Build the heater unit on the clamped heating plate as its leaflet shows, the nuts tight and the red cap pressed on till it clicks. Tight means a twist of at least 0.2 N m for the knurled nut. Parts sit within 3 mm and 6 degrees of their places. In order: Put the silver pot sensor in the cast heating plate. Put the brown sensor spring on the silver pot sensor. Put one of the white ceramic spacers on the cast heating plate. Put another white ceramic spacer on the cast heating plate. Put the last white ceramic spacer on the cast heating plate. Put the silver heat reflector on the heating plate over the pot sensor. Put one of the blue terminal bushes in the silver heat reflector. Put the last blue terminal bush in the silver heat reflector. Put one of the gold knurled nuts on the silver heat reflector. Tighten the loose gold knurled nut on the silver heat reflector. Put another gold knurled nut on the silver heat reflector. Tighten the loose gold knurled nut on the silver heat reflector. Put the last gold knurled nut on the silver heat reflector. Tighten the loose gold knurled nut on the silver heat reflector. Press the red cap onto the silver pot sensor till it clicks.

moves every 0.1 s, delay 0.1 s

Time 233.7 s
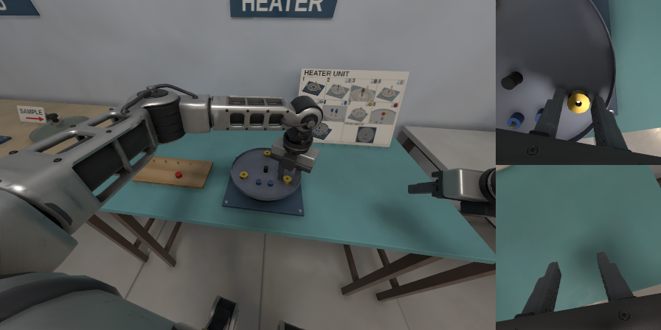C544 R602578309512582556598500478046e629541215 L530598333500600500590500457034e459538322 E517544

L500500500500448500500
L500500500501448500500
L500500500501448500500
L500500500500447500500
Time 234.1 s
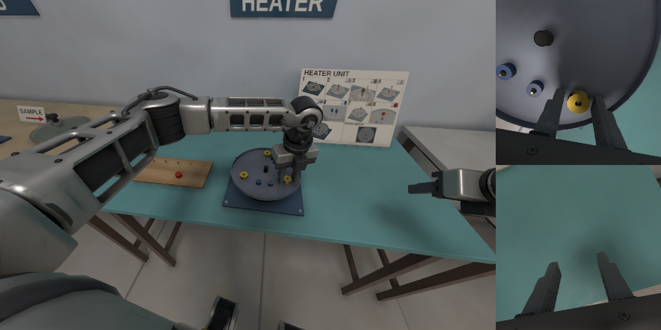C544 R602578309512582556598500478046e629541215 L530598333500600500594500533034e459539322 E517544

L499500500500447500500
L500500500500451500500
L500500500500470500500
L500500500500489500500
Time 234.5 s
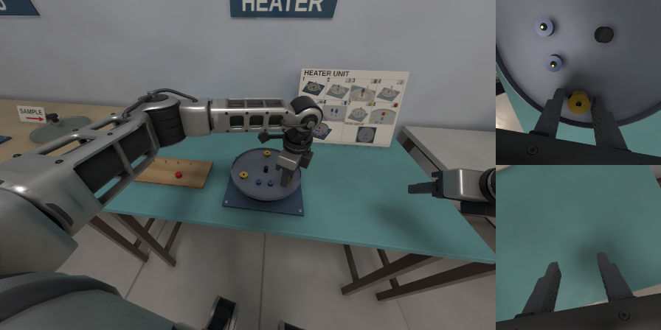C544 R602578309512582556598500478046e629541215 L530598333500600500548500588034e459540322 E517544

hold
L500500500500500500480
hold
hold
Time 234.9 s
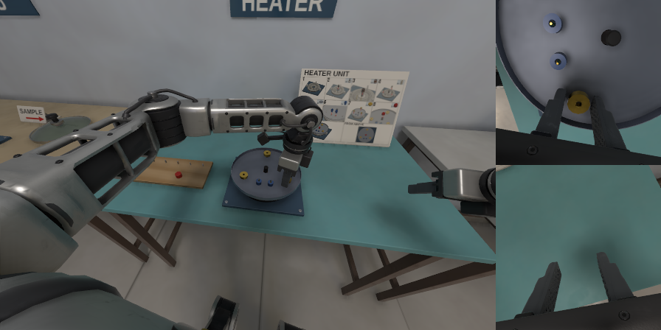C544 R602578309512582556598500478046e629541215 L530598334500600500545500590025e459540322 E517544

hold
L500500499500504500500
L500500499500523500500
L500500499500542500500
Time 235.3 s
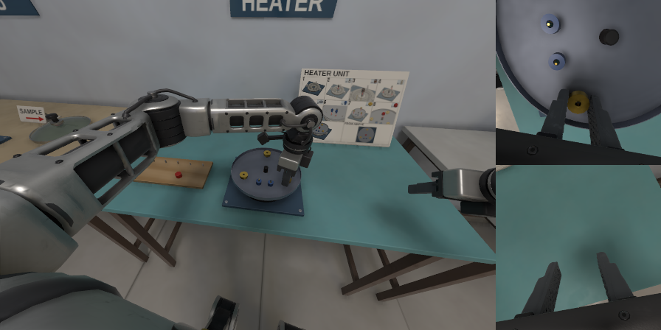C544 R602578309512582556598500478046e629541215 L530598333500600501550500587025e459540322 E517544

L500500499500552500500
L500500499500554500500
L500500499500554500500
L500500499500554500500
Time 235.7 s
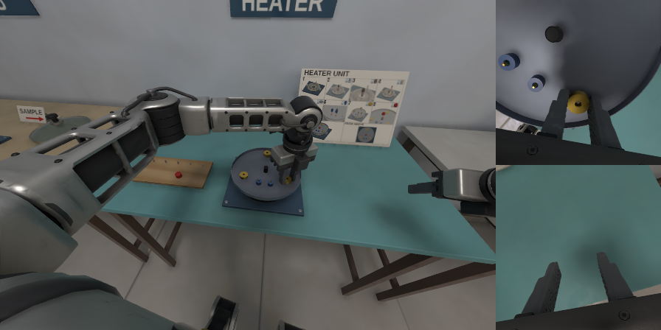C544 R602578309512582556598500478046e629541215 L530598334500600501593500538025e459540322 E517544

L500500499500554501500
L500500499500554501500
L500500499500554501500
L499500499500554501500
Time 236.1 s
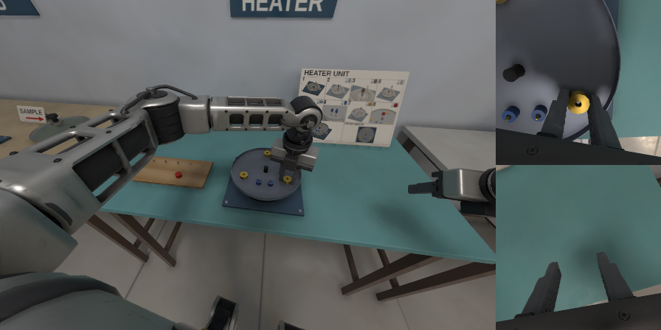C544 R602578309513582556598500478046e629541215 L530598334500600500587500451025e459539322 E517544

L499500499500554501500
L499500499500554501500
L499500499500554501500
L499500499500554501500
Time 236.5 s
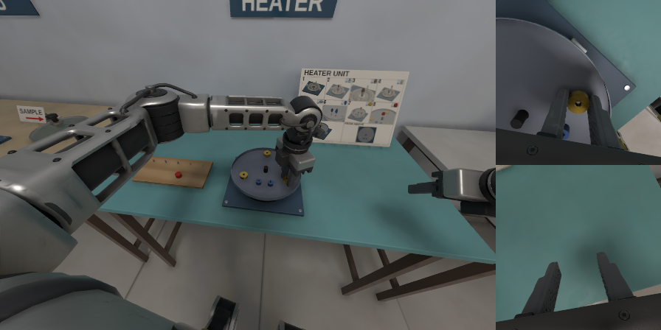C544 R602578309512582556598500478046e629541215 L530598333501600500526500403025e459538322 E517544

L499500499500554501500
L499500499500554501500
L499500500500554500500
L499500500500554500500
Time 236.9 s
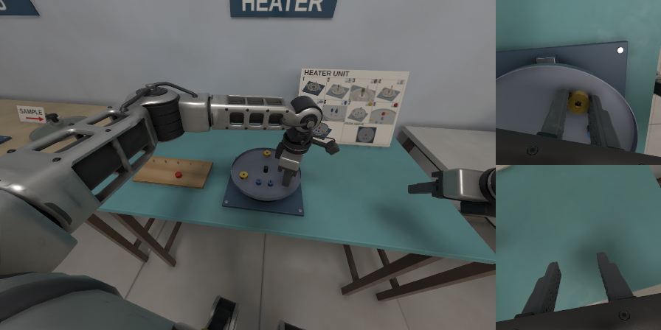C544 R602578309512582556598500478046e629541215 L530598333500600500448500414025e459537322 E517544

L499500500501554500500
L499500500501554500500
L499500500500554500500
L500500500500554500500
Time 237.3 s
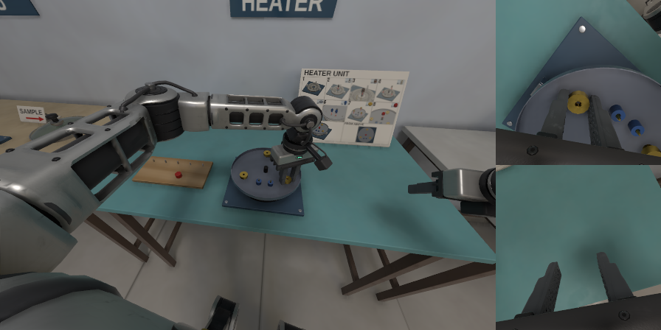C544 R602578309512582556598500478046e629541215 L530598333500600500403500477025e459537322 E517544

L500500500500554500500
L500500500500555500500
L500499500500554500500
L500499500500550500500
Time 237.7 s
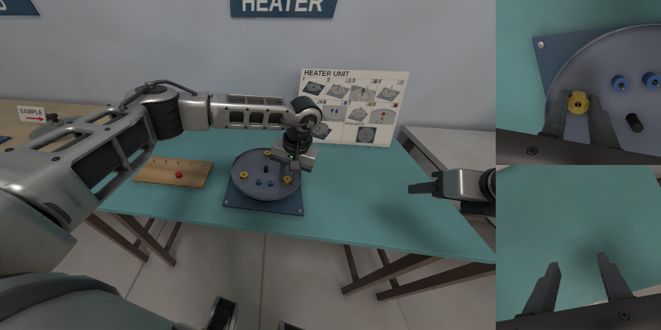C544 R602578309512582556598500478046e629541215 L530598333500600500416500554024e459537322 E517544

L500499500501533500500
hold
hold
hold
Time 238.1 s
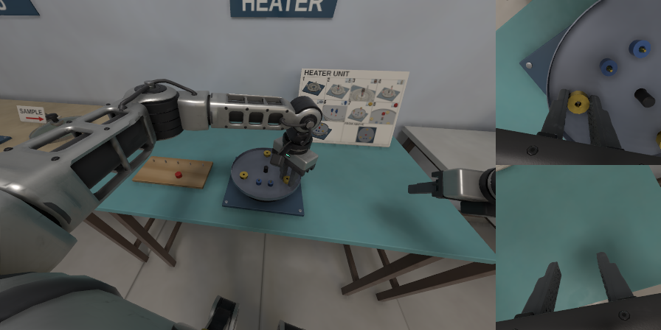C544 R602578309512582556598500478046e629541215 L530598333500600500441500581024e459536322 E517544

L500500500500502500515
L500500500500502500510
hold
hold
L500493500500495500500
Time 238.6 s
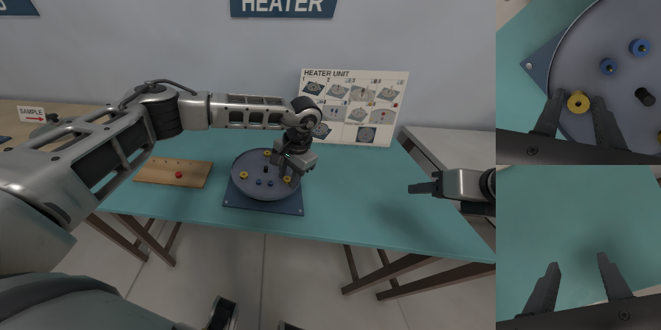C544 R602578309512582556598500478046e629541215 L530598333500600500442500582034e459536322 E517544

L500481500500485500500
L498472500500473500500
L493469500500461500500
L483474502501454498500
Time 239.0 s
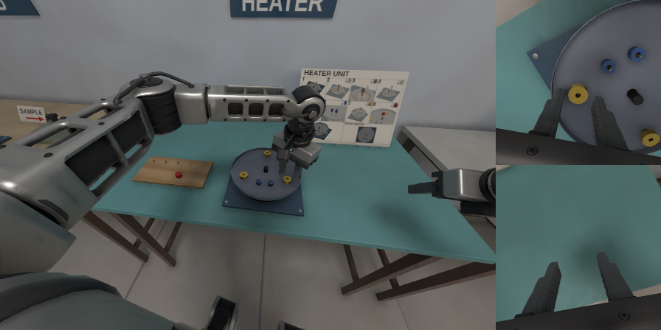C544 R602578309512582556598500478046e629541215 L530591333500600501426500567034e458533322 E517544

L469483505503452496500
L457491508505452494500e450493500
L451496508505452492500e441494495
Re500498501 L449499508504452490504
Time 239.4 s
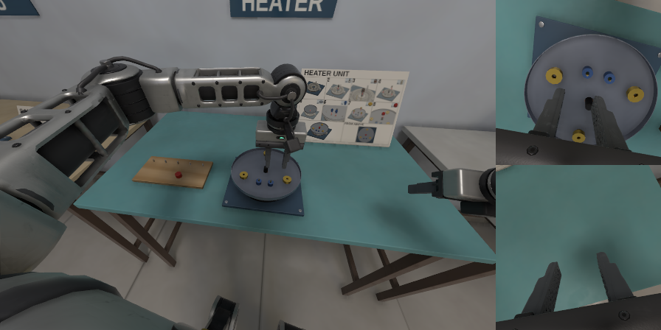C544 R602578309512582556598500478046e629541215 L517583335504600507400504504034e444528323 E517544

L448500508503452489500
L448503508502452489497
L449507507501453488500
L450508508500454486500
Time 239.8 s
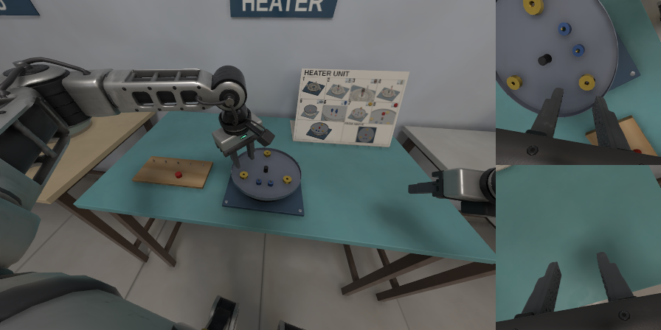C544 R602578309512582556598500478046e629540215 L498582338511598517418518445038e418529316 E517544

L449510508500454484500
L450512508500454483500
L451513508499455482500
L451514508498456480503
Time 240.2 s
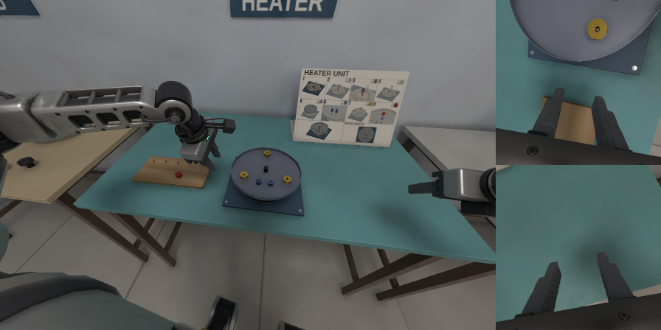C544 R602578309512582556598500478046e629540215 L476586342517595527478531407036e395533301 E517544

L451516508498456478500
L452517508497457477500
L453517508495458476500
L457515507496465479500
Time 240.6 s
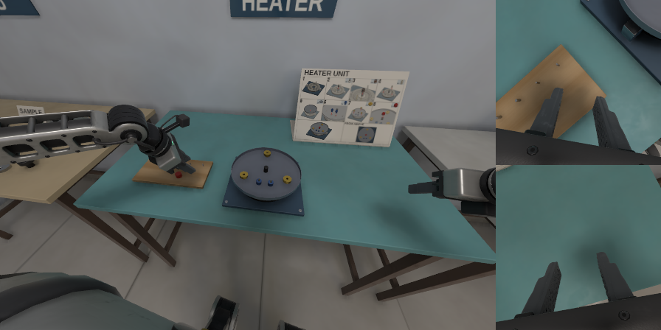C544 R602578309512582556598500478046e629540215 L452594345525588540556520420039e381534281 E517544

L466512505498477485500
L479508503499488492500
L491503502
L498501500
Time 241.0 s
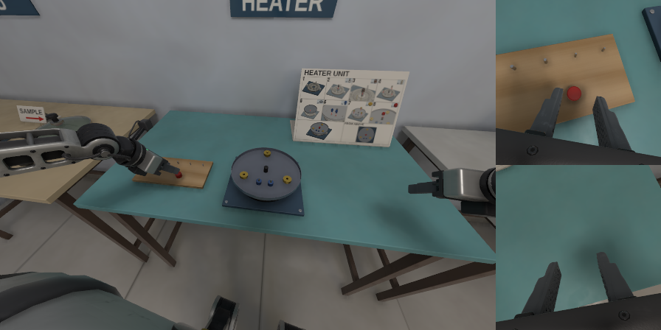C544 R602578309512582556598500478046e629540215 L437599348529583547585500447039e377532269 E517544

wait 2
L500500500500500500500
L501501500
L503508502
L504515505
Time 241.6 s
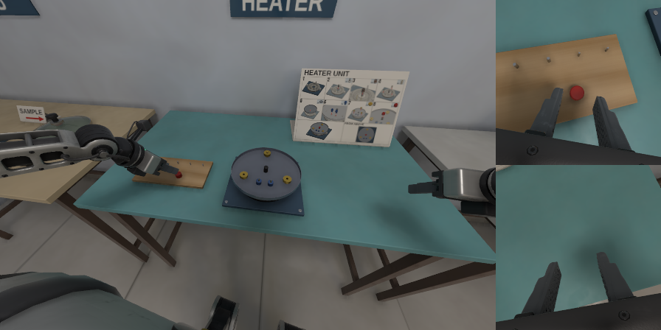C544 R602578309512582556598500478046e629540215 L437599348529583547585500447039e377531269 E517544

L504517506
L504515506
L503513505
L502511503
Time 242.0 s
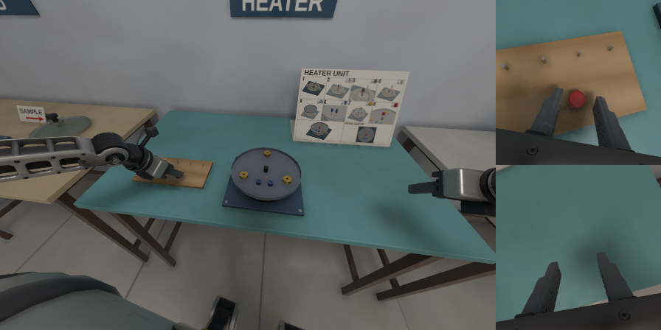C544 R602578309512582556598500478046e629540215 L438606350529583547585500447039e378533274 E517544

L501507502
L501505502
hold
hold
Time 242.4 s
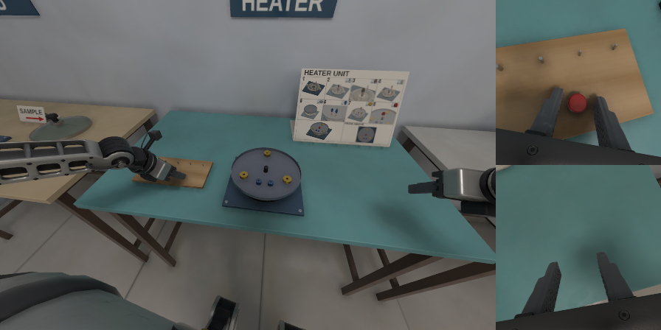C544 R602578309512582556598500478046e629540215 L439609351529583547585500447039e379535276 E517544

hold
L500500500500500499462
hold
hold
hold
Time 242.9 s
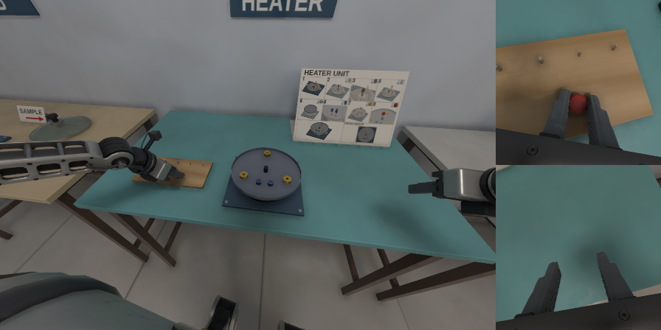C544 R602578309512582556598500478046e629540215 L439609351530583547585499447020e379535276 E517544

hold
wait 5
L501487500
L503474500
L512470498
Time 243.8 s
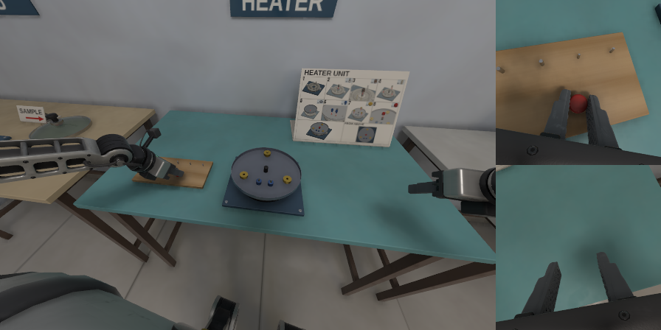C544 R602578309513582556598500478046e629540215 L439608351530583547585499447021e379534275 E517544

L524472498
L537474498
L546476498500501500500
L550478497e517502534
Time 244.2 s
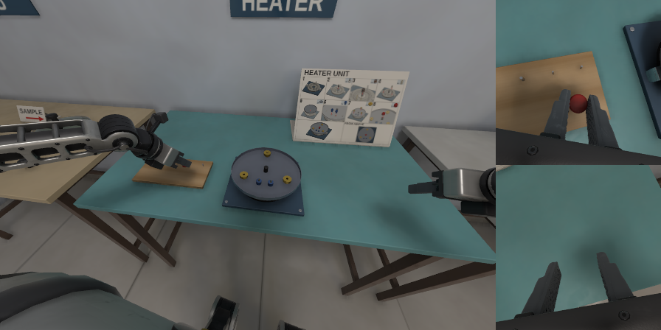C544 R602578309513582556598500478046e629540215 L452594350530583547585499447021e380534278 E517544

L551480496500501500500e522500537
L552482497e526500539
L553486496500501500500
L554490497
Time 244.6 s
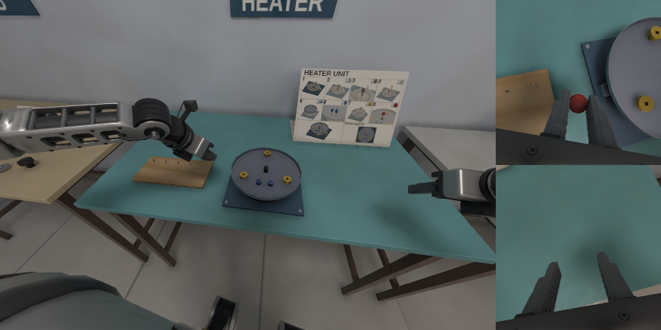C544 R602578309513582556598500478046e629540215 L474585349530583547584500446021e389535294 E517544

L555493497500501500500
L555497496
L554501496500501500500e546503530
L552503497501502499500e548500525
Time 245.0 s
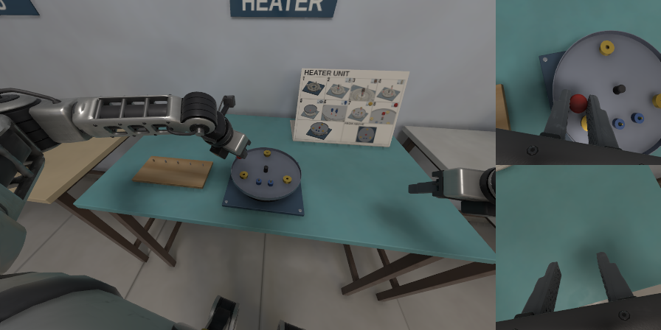C544 R602578309513582556598500478046e629540215 L495583348531583546583500445021e407536310 E517544

L547505497e543503519
L533512497
L517517498
L506513500
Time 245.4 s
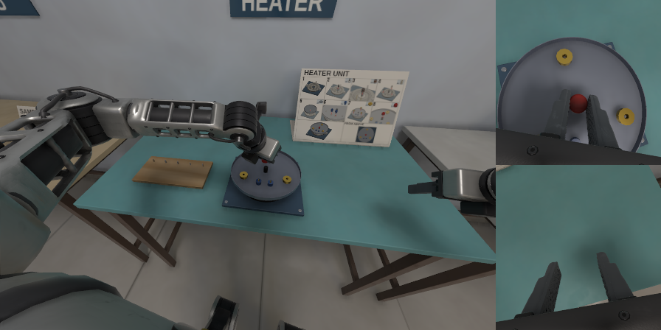C544 R602578309513582556598500478046e629540215 L515587346532583546583500444021e425538319 E517544

hold
hold
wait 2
L499502499
L498504499
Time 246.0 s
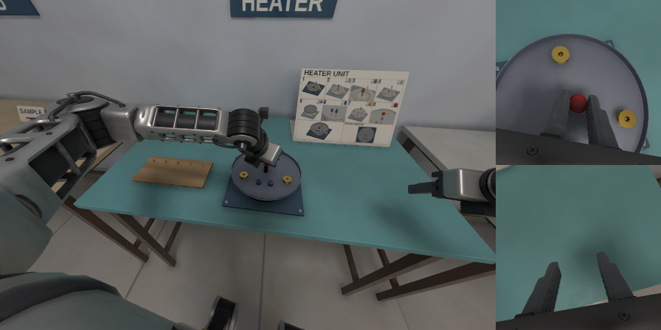C544 R602578309513582556598500478046e629540215 L516589346532583546582500443021e426540319 E517544

L498506500
L499507500
L500508500
L500507500
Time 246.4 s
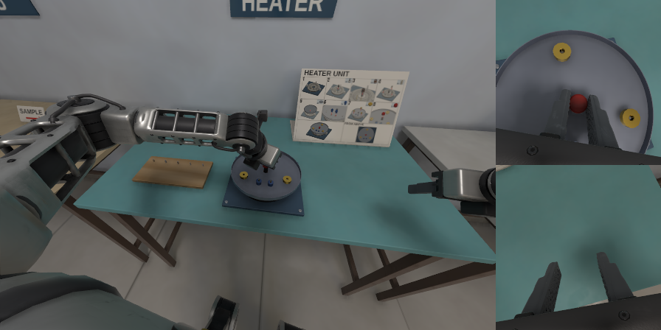C544 R602578309513582556598500478046e629540215 L515591346532583546582500443021e426541319 E517544

L500507500
L500508500499500501500
L501507500
L500505499
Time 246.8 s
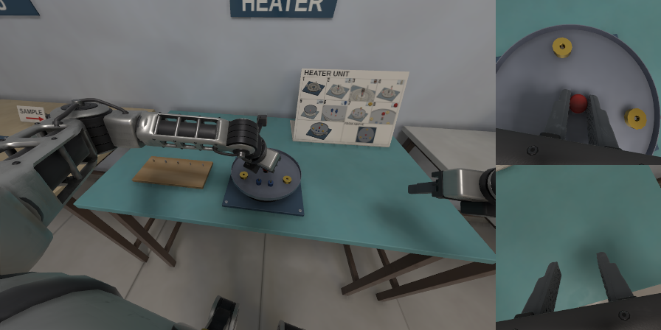C544 R602578309513582556598500478046e629540215 L515595346532583546582500443021e426543319 E517544

L499507499
L499509499
hold
hold
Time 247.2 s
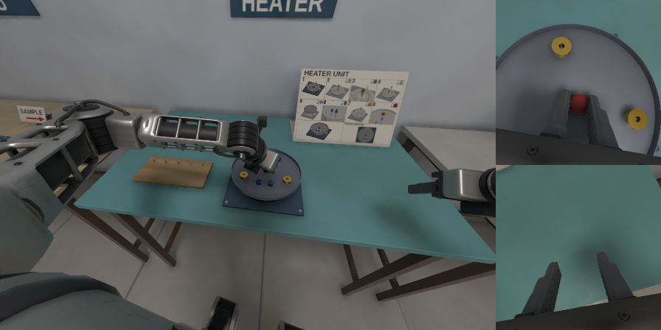C544 R602578309513582556598500478046e629540215 L516595347532582547582500443021e426544319 E517544

hold
L499505500
L499502500
L499500500
L500498500
hold
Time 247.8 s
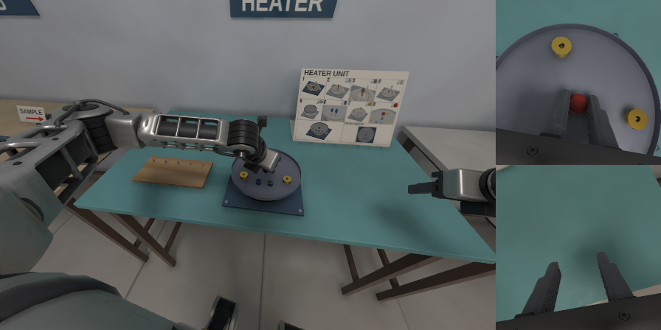C544 R602578309512582556598500478046e629540215 L515595346532583546582500443021e426543319 E517544

L500498500
hold
hold
L500499500
L500500500501500500515
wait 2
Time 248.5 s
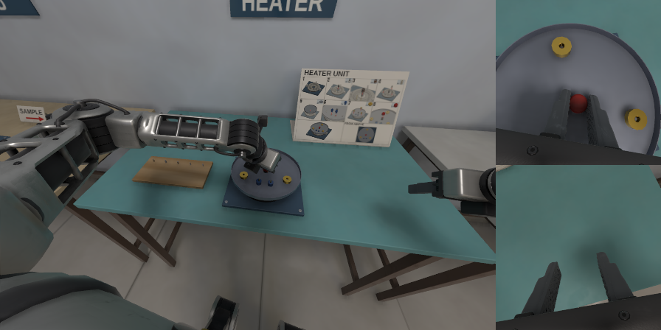C544 R602578309512582556598500478046e629540215 L516595346532583546582500443033e426543319 E517544

hold
L499499499
L499488499
L497475500
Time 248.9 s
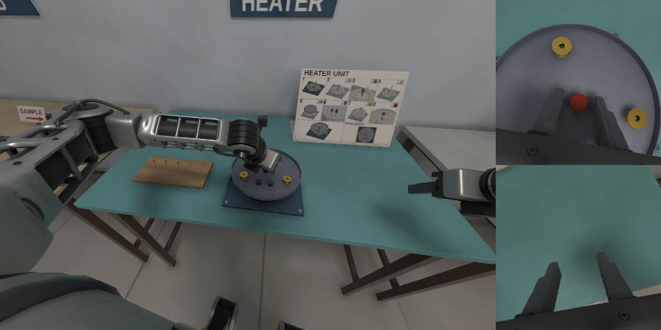C544 R602578309512582556598500478046e629540215 L515594346532583546582500443036e426543319 E517544

L487471501500500500505e488481498
L475473501
L462476502
L454478502499500500504
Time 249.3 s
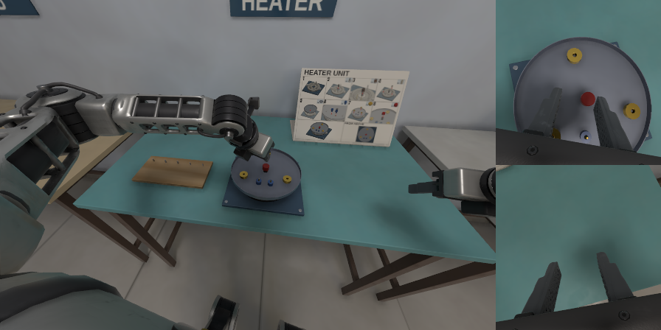C544 R602578309512582556598500478046e629540215 L508582346532583546582500443041e420536317 E517544

L450479502
L450480501500500500503
L450480501
L452481502
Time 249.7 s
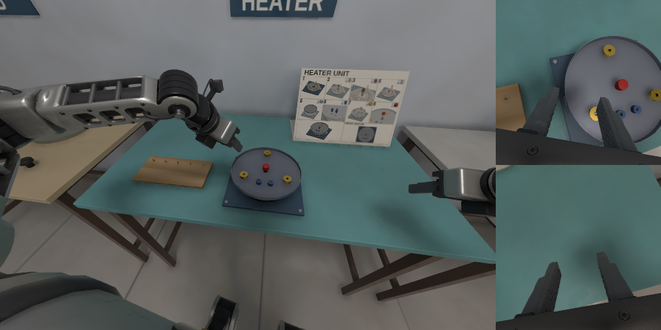C544 R602578309512582556598500478046e629540215 L486573347532583546582500443048e401533306 E517544

L460485502
L471489501
L484493501
L495498500500500500505
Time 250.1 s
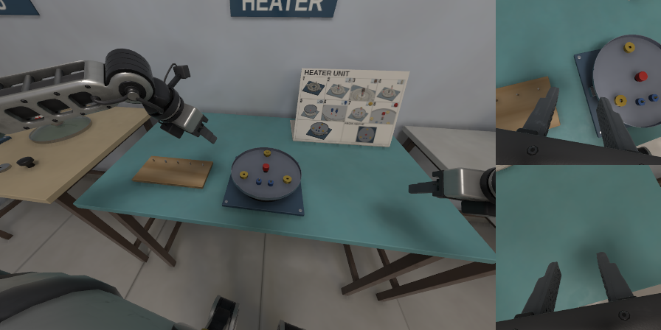C544 R602578309512582556598500478046e629540215 L471567347532583546582500443048e388531293 E517544

L500500500
L500501500500500501497
hold
hold
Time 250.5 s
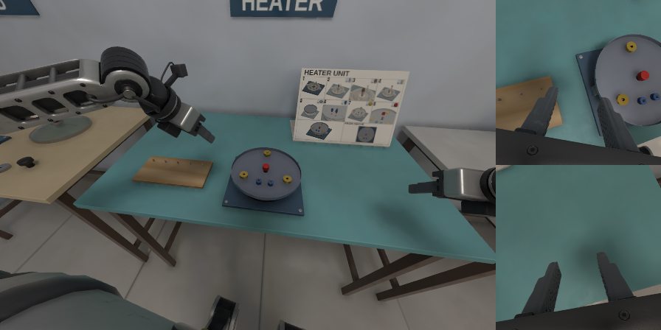C544 R602578309513582556598500478046e629540215 L470566347532583546582500443050e388531292 E517544

hold
hold
hold
hold
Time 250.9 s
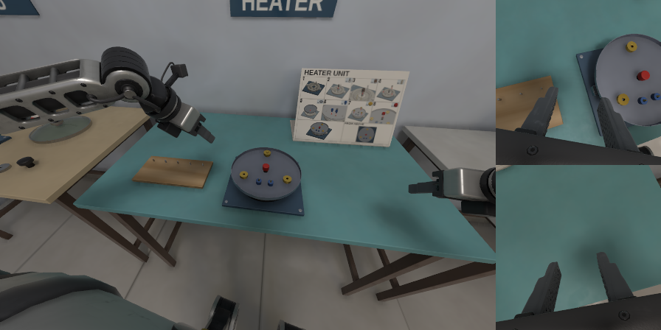C544 R602578309512582556598500478046e629540215 L470567347531583546582500443050e388531292 E517544

hold
hold
hold
hold
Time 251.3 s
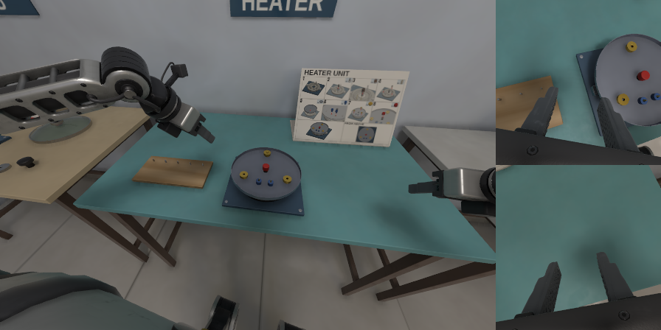C544 R602578309512582556598500478046e629540215 L470567347531583546582500443050e388531292 E517544

done
